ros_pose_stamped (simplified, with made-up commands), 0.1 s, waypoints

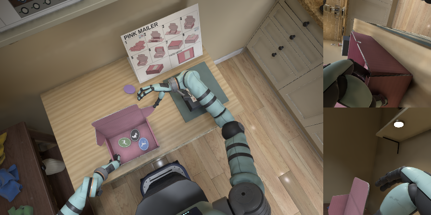R 512 -111 1139, -27 81 -52, 56 57 60, 70, tips 13 -1 105, 17 81 106, 3 81 105. L 384 155 916, 51 -2 -86, 3 100 0, 3, tips 10 -31 104, 17 -46 104, 0 -47 104. Base. Camera 262 -54 1940, 24 -12 -96, -45 -89 0
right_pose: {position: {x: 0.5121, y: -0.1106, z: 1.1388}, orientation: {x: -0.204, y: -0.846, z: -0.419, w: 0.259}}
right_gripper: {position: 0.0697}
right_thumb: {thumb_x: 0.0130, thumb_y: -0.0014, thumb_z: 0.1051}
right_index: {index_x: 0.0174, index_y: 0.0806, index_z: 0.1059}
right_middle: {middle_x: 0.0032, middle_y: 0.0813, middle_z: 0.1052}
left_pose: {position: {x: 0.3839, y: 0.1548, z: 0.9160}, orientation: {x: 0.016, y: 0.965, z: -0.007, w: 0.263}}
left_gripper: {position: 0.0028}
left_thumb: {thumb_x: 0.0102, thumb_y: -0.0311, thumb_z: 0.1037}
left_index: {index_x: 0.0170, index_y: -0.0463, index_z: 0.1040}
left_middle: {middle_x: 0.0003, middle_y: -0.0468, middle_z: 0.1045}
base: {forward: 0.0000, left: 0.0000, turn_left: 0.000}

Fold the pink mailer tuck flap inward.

right_pose: {position: {x: 0.5127, y: -0.0892, z: 1.1282}, orientation: {x: -0.205, y: -0.849, z: -0.413, w: 0.257}}
right_gripper: {position: 0.0639}
right_thumb: {thumb_x: 0.0130, thumb_y: 0.0056, thumb_z: 0.1061}
right_index: {index_x: 0.0174, index_y: 0.0766, index_z: 0.1069}
right_middle: {middle_x: 0.0032, middle_y: 0.0783, middle_z: 0.1052}
left_pose: {position: {x: 0.3848, y: 0.1556, z: 0.9070}, orientation: {x: 0.015, y: 0.966, z: -0.005, w: 0.257}}
left_gripper: {position: 0.0000}
left_thumb: {thumb_x: 0.0182, thumb_y: -0.0671, thumb_z: 0.0812}
left_index: {index_x: 0.0159, index_y: -0.0238, index_z: 0.0914}
left_middle: {middle_x: 0.0044, middle_y: -0.0332, middle_z: 0.0976}
base: {forward: 0.0000, left: 0.0001, turn_left: 0.000}
